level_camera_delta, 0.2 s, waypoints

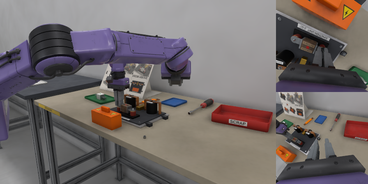R 136 176 825, 13 58 81, 99 0 -16, 22. L -97 319 1031, 0 100 0, -87 0 50, 9. Base. Camera 381, -1 25 97, 100 2 0

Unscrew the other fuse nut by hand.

R500500500 L500500500500430500491 B500500500
